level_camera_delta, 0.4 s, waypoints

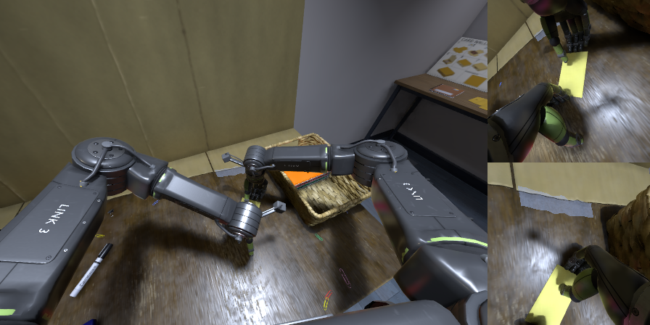R 18 588 368, -18 87 -47, 31 50 81, 31, tips 15 24 125, 21 69 125, 4 72 125, -12 70 122, -27 72 109. L 3 583 211, 13 94 -31, 38 -34 -86, 78, tips 15 1 124, 20 -91 126, 4 -93 125, -13 -94 121, -27 -92 108. Base. Head -8 46. Camera 1353, 0 72 69, 100 0 0

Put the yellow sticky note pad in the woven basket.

R499451494455502518498t500500500i500500500m499495500r500500500l500500500 L501501501500500500504t500500500i502493499m499498500r500500500l499496498 B500500500 E501500
